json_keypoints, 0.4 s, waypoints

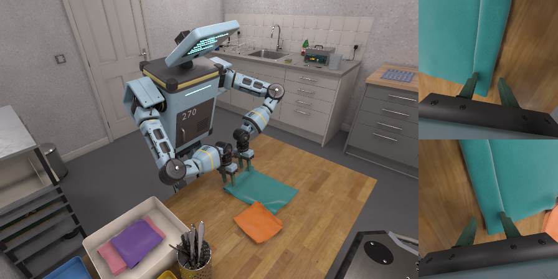R 328 -8 783, 19 0 -98, 98 1 19, 51. L 320 148 783, 18 0 -98, -98 -1 -18, 45. Base. Camera 917 -710 1651, -61 58 -54, 71 70 -4
{"right": {"points": [304.6, -8.0, 900.5, 293.4, -8.1, 775.9, 362.6, -7.2, 789.6]}, "left": {"points": [297.6, 147.2, 900.6, 287.9, 147.3, 776.7, 351.5, 148.2, 788.6]}, "base": [0.0, 0.0, 0.000]}

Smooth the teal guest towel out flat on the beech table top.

{"right": {"points": [307.1, -8.1, 883.9, 300.5, -8.4, 760.1, 361.5, -7.6, 772.5]}, "left": {"points": [299.2, 147.2, 884.6, 292.3, 147.6, 760.8, 353.2, 148.4, 773.0]}, "base": [-0.1, 0.0, 0.000]}
